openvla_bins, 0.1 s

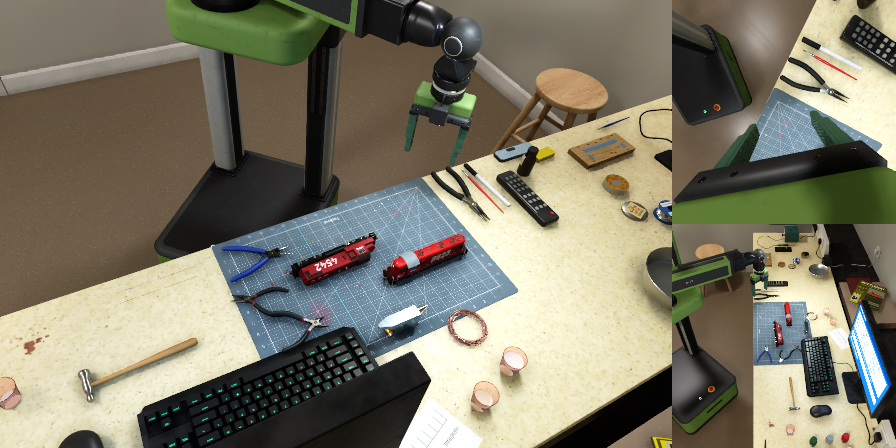R 202 -155 1082, -7 66 75, 93 32 -20, 88. Camera 829, 7 -66 -75

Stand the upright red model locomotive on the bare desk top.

128 133 134 128 128 128 203
